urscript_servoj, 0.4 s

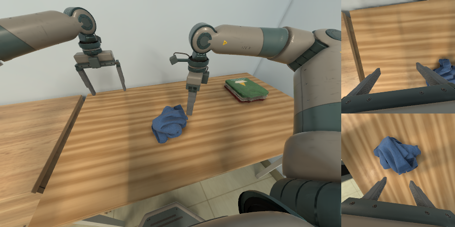R joints 113 49 -94 121 -70 94 -164, 488 -233 139, -1 0 -100, 83 -56 0, 82. L joints 109 22 -94 77 106 -97 55, 680 116 171, 0 0 -100, 0 -100 0, 128. Torso joints 536. Base. Head -17 43. Camera 135 -25 466, 69 -22 -69, -30 -95 0
servoj([1.9717, 0.8556, -1.6450, 2.1149, -1.2269, 1.6341, -2.8549]) # right
rq_move(92) # right
servoj([1.8980, 0.3854, -1.6351, 1.3356, 1.8494, -1.6985, 0.9595]) # left
rq_move(0) # left
set_torso([0.536])
set_base([0.000, 0.000, 0.0000])
set_head([-0.3013, 0.7514])

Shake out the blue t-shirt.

servoj([1.9535, 0.8141, -1.6338, 2.0838, -1.2442, 1.6345, -2.9558]) # right
rq_move(98) # right
